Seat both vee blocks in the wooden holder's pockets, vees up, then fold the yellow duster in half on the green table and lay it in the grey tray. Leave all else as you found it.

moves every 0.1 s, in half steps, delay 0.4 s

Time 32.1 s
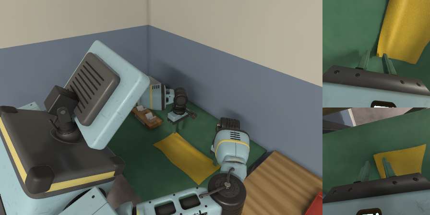C536 R568682393500600500423500436036e544626320 L524681445500600500424500435036e447629436

R500514508500500500504 L504516500500500500504
R502522510 L506524498
R502522508 L504528498
R502518504 L502522498
R500510502 L500512500
R496506498 L496506496
R490506494500500500487 L490506492500500500487
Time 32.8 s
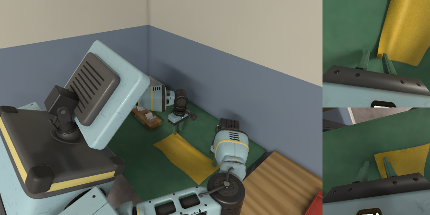C536 R568684395500600500423500436040e544627321 L525684445500600500424500435036e448631435

R486506490 L488506490
R486504490500500500478 L488506492500500500487
R488504492 L488506488
R490506492500500500493 L490506492500500500486
R492506494500500500493
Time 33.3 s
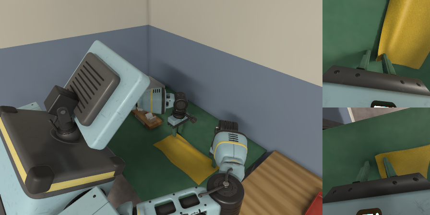C536 R567686394500600500423500436029e545628320 L523686443500600500424500435026e446632438

R498506498500502500500 L498506498500502500500
R500506498500502502495 L498504498
R500506498500498502500
R500502498 L498500498498498502500
R500498498500500500500 L498496500
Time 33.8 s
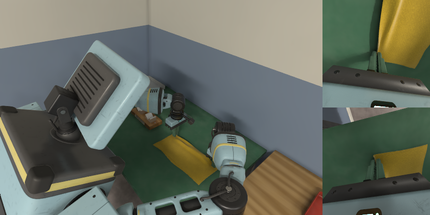C536 R564686392501600500423500436004e545628318 L521686441500600500423500436002e444632442

R498484498 L500484500500500500500
R498474498 L500474500
R498480498 L500482500
hold
L502500500
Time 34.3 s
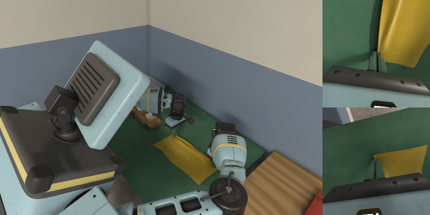C536 R564686392500600500424500435002e545628318 L521686441500600500424500436002e444632441

hold
hold
R498482496 L496484496
R496462494500498500500 L492466492500498500500
R490438490500496498500 L486442482498496500500e484466512
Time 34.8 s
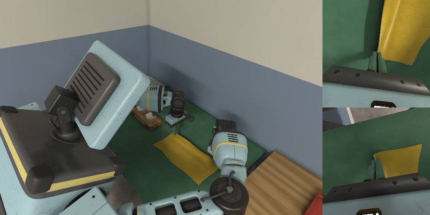C536 R564683392500600500423500436002e545626317 L521683441500600500423500436002e444630441

R484422486 L479424474498496500500e486454512
R484410484498496498500e498476492 L477412474498496498500e484452510
R488410484498494498500e494456490 L481412472496496498500e486454502
R502416488498490496500 L487416468496490500500
R516418494500484494500 L493420462494484498500
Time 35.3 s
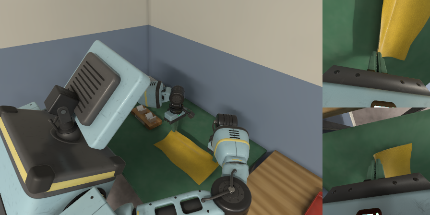C536 R563672390501600500425501434002e545623315 L519673438500600499425500434002e443626443

R530436501500476494500 L499432458492476498500
R544442509500470492500 L505438456492468496500
R550446515500466490500 L511444452492466494500
R552442515500466490500 L513444450492466494500
R550444515502466490500 L511444450492466494500
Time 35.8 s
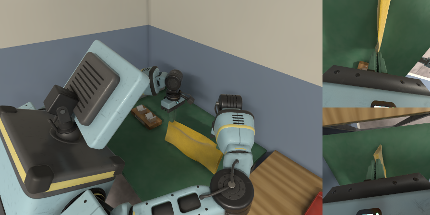C536 R564647388505600500434503425002e543610315 L515648428503600495434498425002e440612442

R546448513502468490500 L509448454494468494500e504466476
R536460507502474492500 L507460464496476496500
R524476504502484496500 L506474476496484496500
R516490502502492498500 L504488488
R506498502
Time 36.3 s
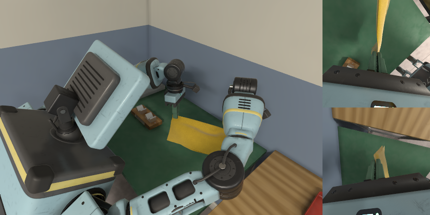C536 R577634391512599503459508409002e539605322 L518634416510599490458495409002e442606438

hold
hold
hold
B501501502
L500500502500498500500 B505503509
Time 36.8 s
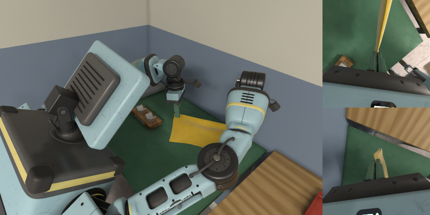C536 R581629392514599506469510406002e537602327 L519629411513599489467494406002e442602435

B511507521
B517512534
R500502506498500498500 B522516546
B527519555
B531522562
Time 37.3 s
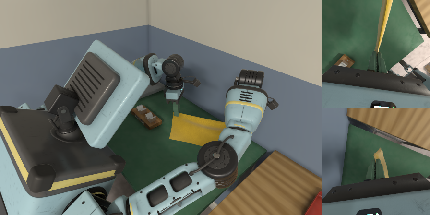C536 R580629396514599506470510405002e537602329 L518629415513599490470494405002e441602436

R500500502 B534525568
L498500502 B536526572
B537527576
B536527575
B534526571
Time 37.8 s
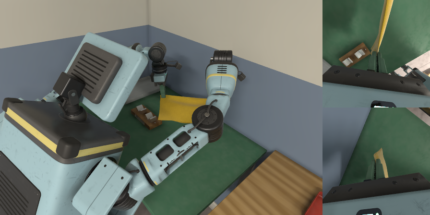C536 R564629454513599509492510401002e537602380 L499629458515599493492494400002e418602462

B532524566
B529521559
B525518551
B520514541
B515510530
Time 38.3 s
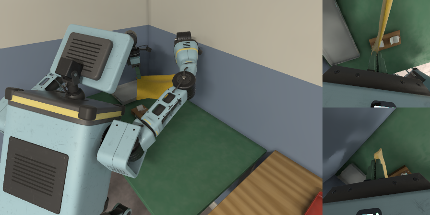C536 R527629518510599512520509403002e521602439 L463629503517599497520494402002e385602484

B509506518
hold
hold
hold
hold
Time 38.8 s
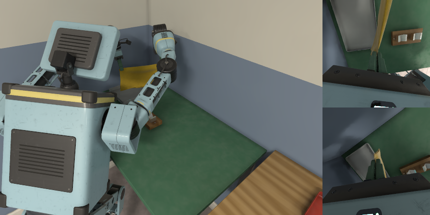C536 R502629545509599513534509406002e508602464 L441629522517599499533494406002e367602491

hold
hold
hold
hold
hold
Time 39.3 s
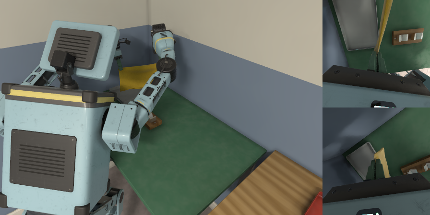C536 R501629545508599514534510406002e507602466 L440629521517599500534494406002e366602492

hold
hold
hold
hold
hold
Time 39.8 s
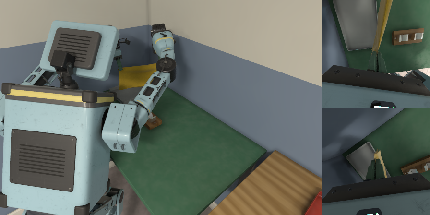C536 R501629545509599514534510406002e507602466 L440629522517599500534494406002e366602492

R500500502
R500506508502494498500 L506506496500494498500
R498514518504486498500 L514512492500488496500
R497520532506478498500 L522520490500478492500
R495524542508472496500 L528528487502472490500
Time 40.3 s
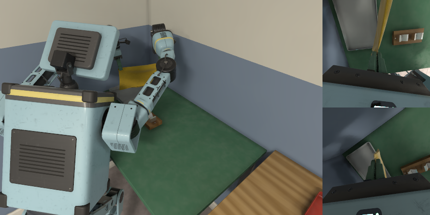C536 R501629545508599514534510406002e507602466 L440629522517599500534494406002e366602492

R495532546510470496500 L528532487502470488500
R495540546510472496500 L524536490502472488500
R491552538508480498500 L512550500502480492500
R487564530506490500500 L496562510502490498500e482528514
R479568528506496500500 L482566522500496502500e478526512
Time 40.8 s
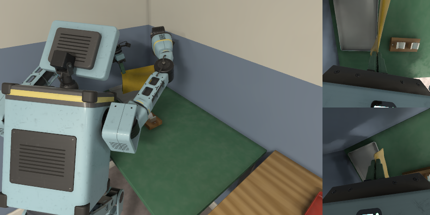C536 R500635554508597521553514416002e504606470 L446635519524597505552492415002e363606494

R473568533510498502500 L473564533498498504500
R467564541516498504500 L465564539496500506500
R465556545520498506500 L461560545496500508500
R463554549522498506500 L461560549498500510500
R463554551522498506500 L463560551498500510500
